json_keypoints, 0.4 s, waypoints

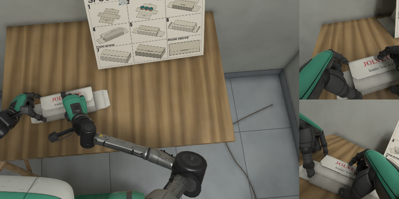R 493 29 53, 29 38 -88, 92 14 37, 42, tips 15 8 124, 15 86 125, 6 43 74, -10 40 66, -21 39 60. L 498 122 43, 6 -47 -88, -97 -24 6, 54, tips 16 0 126, 15 -93 127, 7 -43 69, -10 -41 62, -22 -40 56. Base. Camera 63 -249 1241, 35 -2 -94, -7 -100 0
{"right": {"points": [458.4, -16.7, 158.5, 464.9, 24.6, 41.9, 521.9, 33.4, 64.6], "thumb": [14.8, 7.8, 124.1], "index": [14.9, 86.1, 125.3], "middle": [5.9, 43.3, 74.3], "ring": [-9.8, 40.3, 65.8], "little": [-21.0, 38.9, 59.6]}, "left": {"points": [490.5, 178.6, 149.0, 462.5, 113.4, 45.5, 534.0, 130.8, 41.3], "thumb": [15.6, 0.5, 125.9], "index": [15.4, -92.9, 126.7], "middle": [6.6, -43.5, 69.5], "ring": [-9.9, -40.8, 61.9], "little": [-21.6, -39.6, 55.9]}, "base": [0.0, 0.0, 0.000]}

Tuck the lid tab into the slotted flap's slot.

{"right": {"points": [477.7, -21.1, 163.9, 465.9, 18.9, 45.7, 535.1, 30.1, 64.9], "thumb": [14.9, 0.9, 124.2], "index": [14.9, 92.5, 125.4], "middle": [5.9, 43.4, 73.8], "ring": [-9.8, 40.3, 65.4], "little": [-20.7, 38.9, 59.7]}, "left": {"points": [489.8, 189.4, 155.0, 462.9, 118.4, 55.4, 529.5, 142.8, 45.7], "thumb": [15.3, -1.4, 124.6], "index": [15.0, -90.1, 125.3], "middle": [6.5, -43.6, 74.7], "ring": [-10.0, -40.5, 65.8], "little": [-21.3, -39.5, 59.4]}}
